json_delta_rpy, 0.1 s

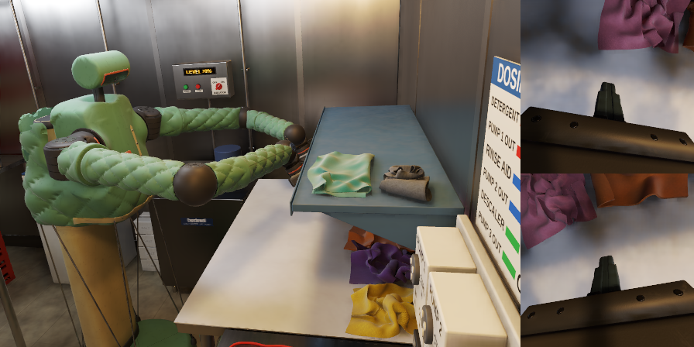R 841 113 1002, 51 5 -86, 5 -100 -2, 0. L 825 318 1002, 47 -1 -88, 2 -100 2, 0. Base. Camera 1104 -1336 1646, -29 89 -34, 96 28 -8

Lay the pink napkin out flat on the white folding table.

{"right": {"position": {"x": 13.0, "y": 3.6, "z": -6.0}, "rotation": {"roll": 0.3, "pitch": -0.1, "yaw": 0.0}}, "left": {"position": {"x": 11.0, "y": 2.0, "z": -6.2}, "rotation": {"roll": -0.1, "pitch": -0.1, "yaw": 0.0}}}
